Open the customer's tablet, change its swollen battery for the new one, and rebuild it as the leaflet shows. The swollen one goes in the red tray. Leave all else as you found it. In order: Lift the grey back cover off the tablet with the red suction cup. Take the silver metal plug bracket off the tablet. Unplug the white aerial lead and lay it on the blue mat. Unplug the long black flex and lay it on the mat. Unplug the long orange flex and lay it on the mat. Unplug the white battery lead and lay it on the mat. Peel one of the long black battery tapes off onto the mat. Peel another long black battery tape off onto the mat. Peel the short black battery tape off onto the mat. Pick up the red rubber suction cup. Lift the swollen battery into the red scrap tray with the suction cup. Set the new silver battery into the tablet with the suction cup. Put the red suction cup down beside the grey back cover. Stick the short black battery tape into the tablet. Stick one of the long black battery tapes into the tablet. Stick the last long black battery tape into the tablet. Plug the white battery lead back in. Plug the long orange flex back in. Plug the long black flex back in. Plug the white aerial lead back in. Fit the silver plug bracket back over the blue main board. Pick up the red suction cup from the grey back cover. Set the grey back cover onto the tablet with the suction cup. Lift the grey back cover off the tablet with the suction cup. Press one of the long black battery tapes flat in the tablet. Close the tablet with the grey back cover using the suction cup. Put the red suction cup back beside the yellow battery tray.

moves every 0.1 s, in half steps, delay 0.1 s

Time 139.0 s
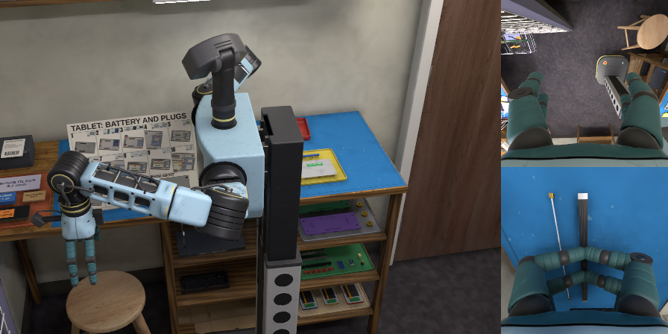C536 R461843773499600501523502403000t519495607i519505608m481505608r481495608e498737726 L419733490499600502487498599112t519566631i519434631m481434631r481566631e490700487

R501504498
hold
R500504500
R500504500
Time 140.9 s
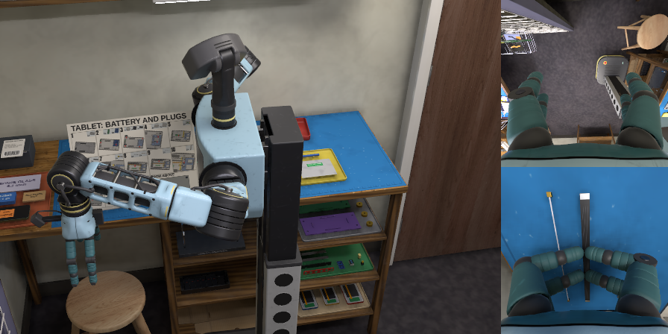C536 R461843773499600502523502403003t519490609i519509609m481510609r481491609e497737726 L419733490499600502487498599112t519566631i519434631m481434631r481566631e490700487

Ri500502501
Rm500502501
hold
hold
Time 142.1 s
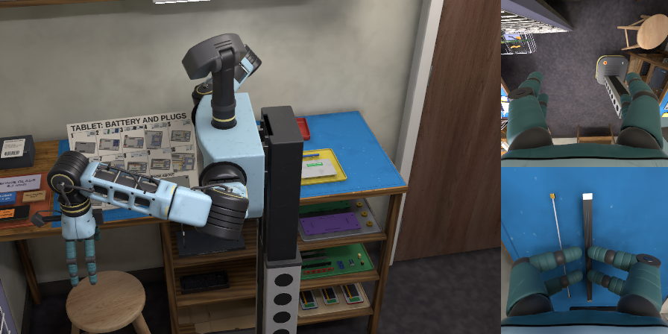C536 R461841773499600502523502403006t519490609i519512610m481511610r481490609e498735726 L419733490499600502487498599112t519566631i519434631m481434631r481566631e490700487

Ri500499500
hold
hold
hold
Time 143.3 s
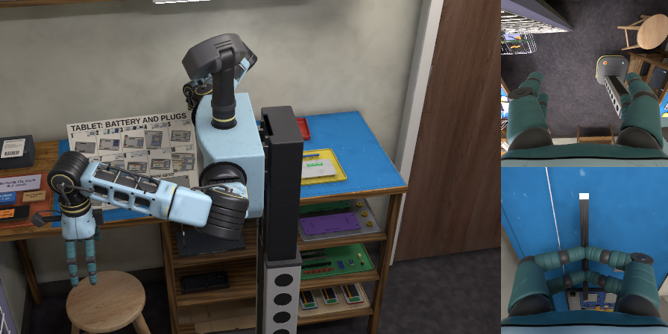C536 R446837767500600502523502403000t519495608i519505609m481505609r481495608e492734728 L419733490499600502487498599112t519566631i519434631m481434631r481566631e490701488

R420498471
R418500470
R418500470
R421500469
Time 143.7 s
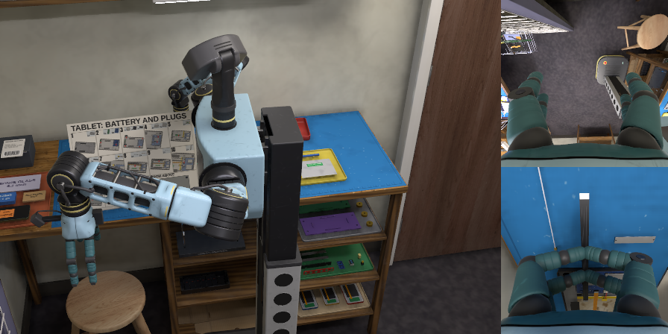C536 R432837763499600501523501403000t519495608i519505609m481505609r481495608e484735730 L419733490499600502487498599112t519566631i519434631m481434631r481566631e490701488

R420498471
R421498469
R418498470
R419498468
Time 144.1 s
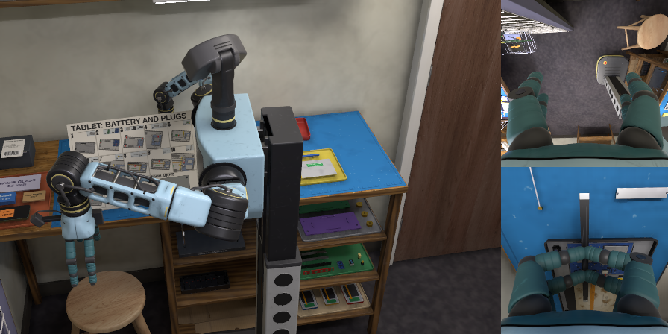C536 R419837758499600501523501403000t519495608i519505609m481505609r481495608e475737731 L419733490500600502487498599112t519566631i519434631m481434631r481566631e490701488

R421500469
R422502471
R428504472
R438508477
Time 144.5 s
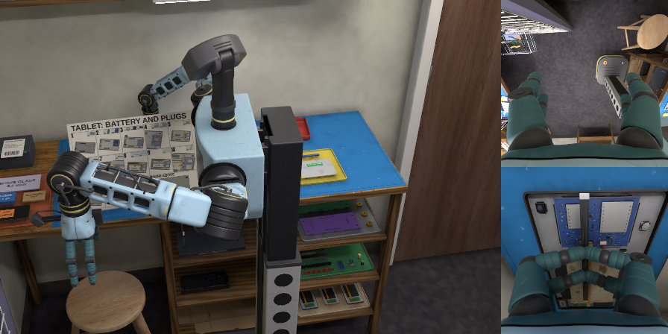C536 R407838754499600501523501403000t519495608i519505609m481505609r481495608e466740730 L419733490500600502487498599112t519566631i519434631m481434631r481566631e490701488

R450514481
R459516485
R475512489
R489506495
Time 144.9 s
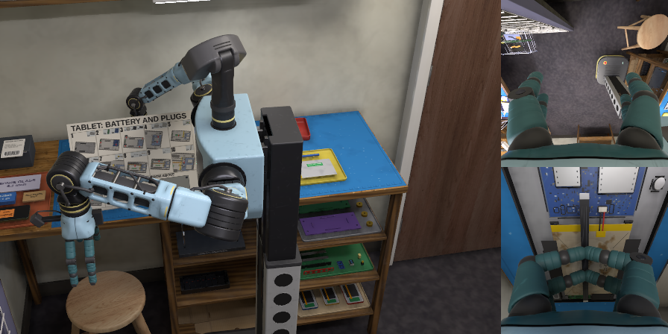C536 R398840751499600501523501403000t519495608i519505609m481505609r481495608e459742729 L419733490500600502487498599112t519566631i519434631m481434631r481566631e490701488

hold
hold
hold
hold
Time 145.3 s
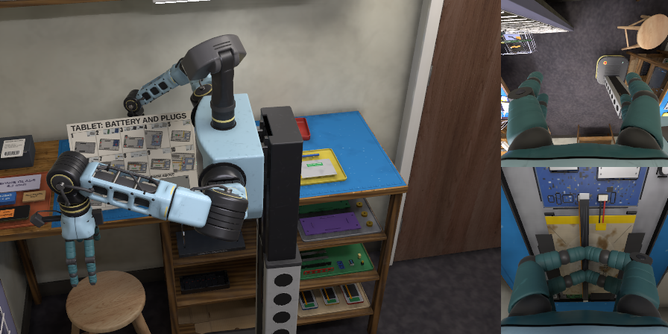C536 R397841751499600501523501403000t519495608i519505609m481505609r481495608e458743729 L419733490500600502487498599112t519566631i519434631m481434631r481566631e490701488

R509490501e500486500 Le501492496
R516482505
R530480510
R541484512
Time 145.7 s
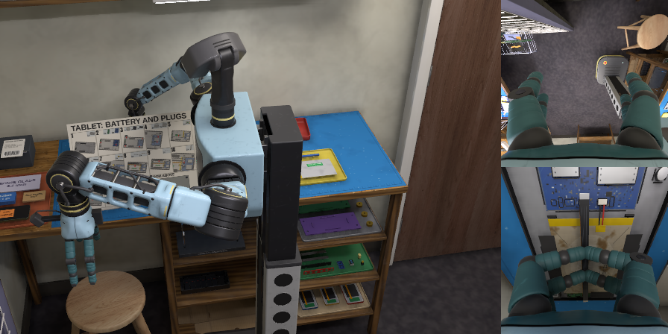C536 R400839752499600501523501403000t519495608i519505609m481505609r481495608e460740729 L419733490500600502487498599112t519566631i519434631m481434631r481566631e490700487

R550490517
R556494519
R559498521
R560498519
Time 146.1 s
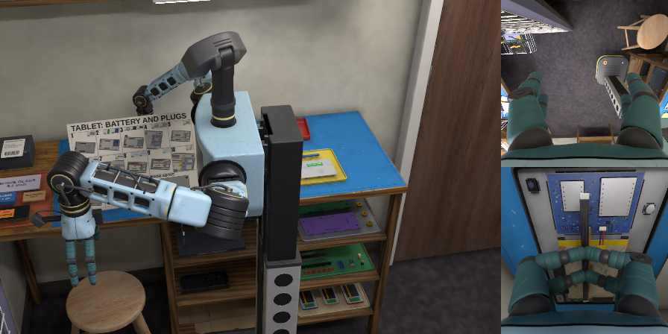C536 R408838754499600501523502403000t519495608i519505609m481505609r481495608e466738730 L419733490500600502487498599112t519566631i519434631m481434631r481566631e490700487

R560498519
R560498519
R562498520
R563498519
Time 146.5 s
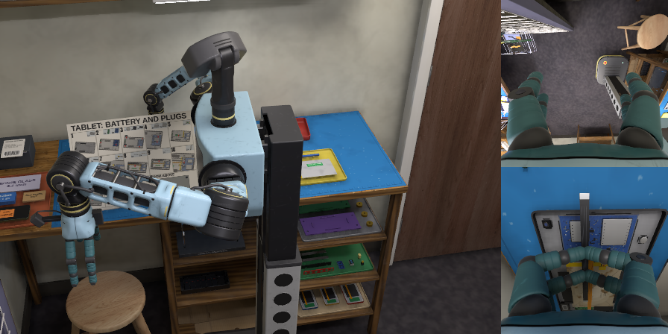C536 R417838758499600501523501403000t519495608i519505609m481505609r481495608e473735731 L419733490500600502487498599112t519566631i519434631m481434631r481566631e490700487

R562498520e537492500
R560498519e538492498
R562500520e537492497
R562500520e535490496
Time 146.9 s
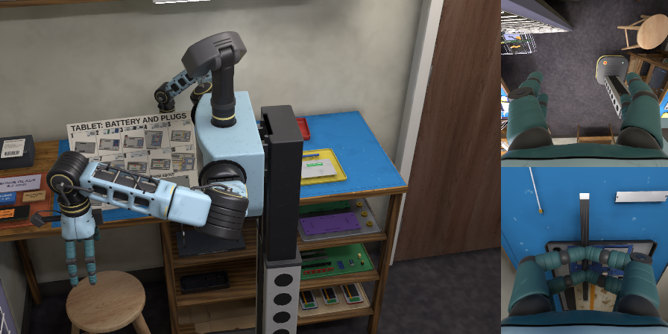C536 R427838761499600501523501403000t519495608i519505609m481505609r481495608e479733730 L419733490500600502487498599112t519566631i519434631m481434631r481566631e490699487

R562500520
R560500519
R560498519
R560500519
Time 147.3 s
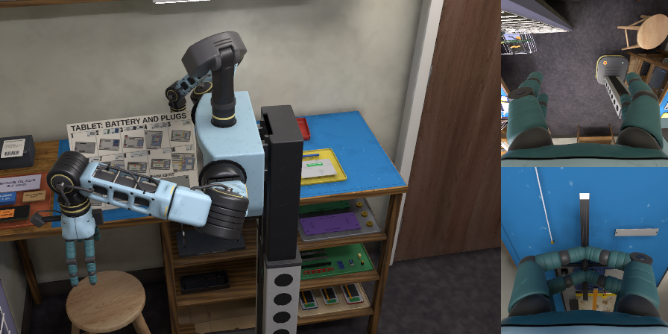C536 R437838764499600501523501403000t519495608i519505609m481505609r481495608e484732730 L419733490500600502487498599112t519566631i519434631m481434631r481566631e490700487

R560498519
R560498519
R560498519
R560500519e530500492
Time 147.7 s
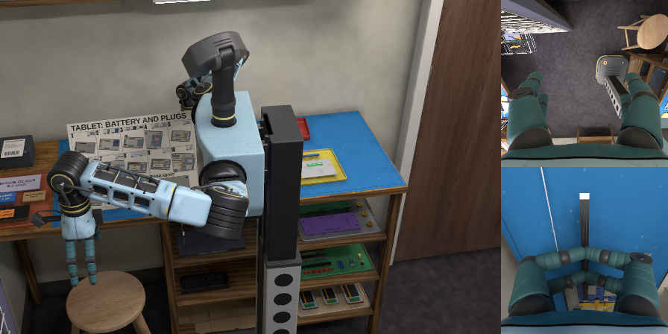C536 R447838768499600501523501403000t519495608i519505609m481505609r481495608e489730728 L419733490500600502487498599112t519566631i519434631m481434631r481566631e490700487

R557502520e530504492
R557504520
R550510517
R545516513
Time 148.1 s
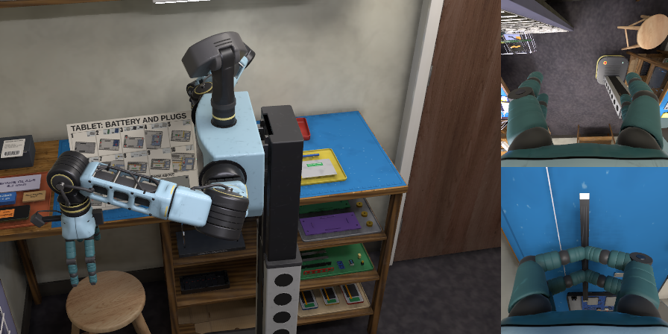C536 R457839771499600501523501403000t519495608i519505609m481505609r481495608e493731727 L419733490499600502487498599112t519566631i519434631m481434631r481566631e490700487

R535522510
R527522507
R516514505
R509506501
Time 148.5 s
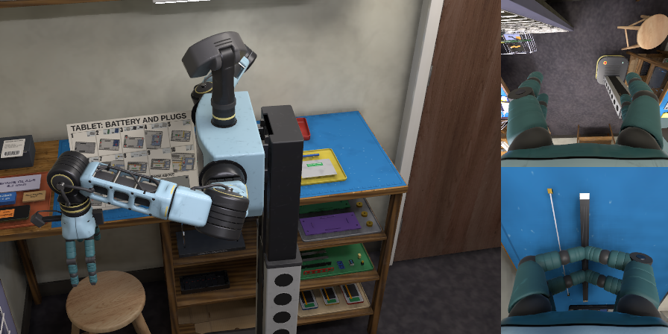C536 R461842772499600501523501403000t519495608i519505609m481505609r481495608e494733727 L419733490499600502487498599112t519566631i519434631m481434631r481566631e490700487

R504502501501500498500
R503500500
hold
hold
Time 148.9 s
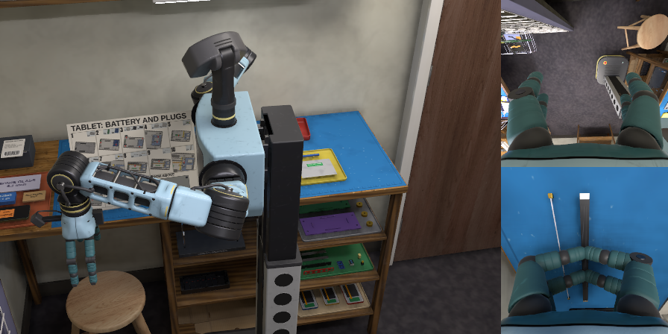C536 R461842772499600501523501403000t519495608i519505609m481505609r481495608e494733727 L419733490499600502487498599112t519566631i519434631m481434631r481566631e490700487

hold
R501500498
R501502498
R501504498
R500504500
R500504500
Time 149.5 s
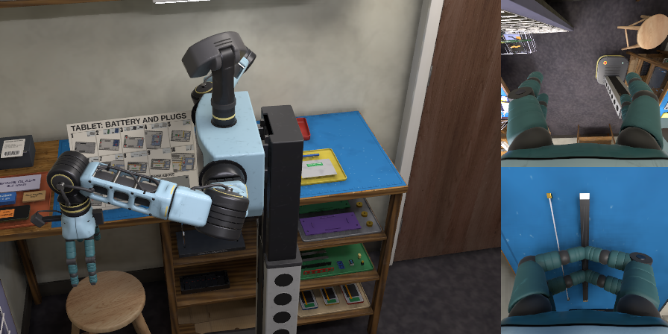C536 R461843772499600501523501403000t519495608i519505609m481505609r481495608e493733727 L419733490499600502487498599112t519566631i519434631m481434631r481566631e490700487

R500504500
hold
R503504500
R501498498
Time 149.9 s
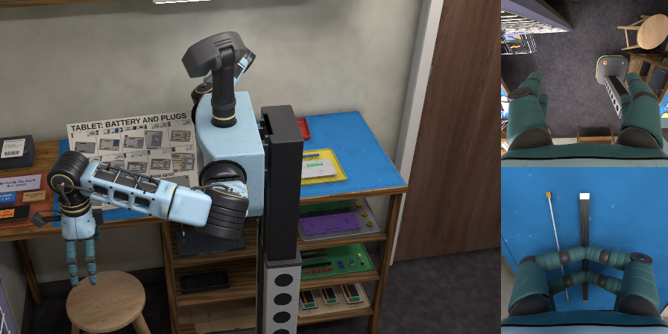C536 R461843772499600501523501403000t519495608i519505609m481505609r481495608e493733728 L419733490499600502487498599112t519566631i519434631m481434631r481566631e490700487

Rm500485486
hold
hold
hold
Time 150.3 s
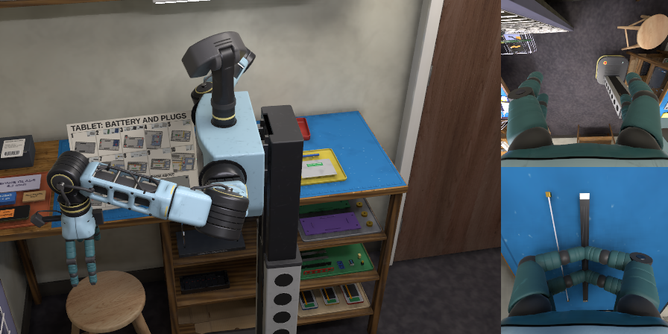C536 R461843772499600501523501403000t519495608i519505609m481505609r481495608e493733728 L419733490499600502487498599112t519566631i519434631m481434631r481566631e490700487

hold
R503500500
hold
R502502501
R500502500
R500504500
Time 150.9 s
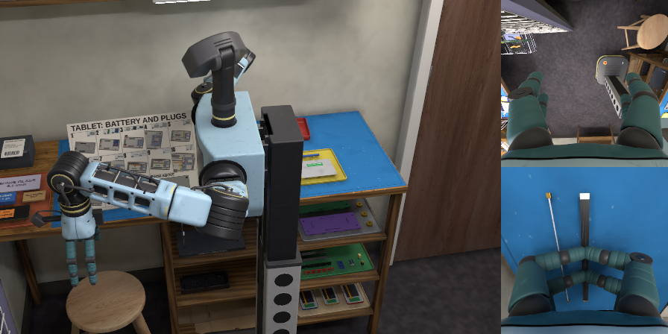C536 R461843772499600501523501403000t519495608i519505609m481505609r481495608e493733728 L419733489499600502487498599112t519566631i519434631m481434631r481566631e490700487

hold
hold
R500502500
hold
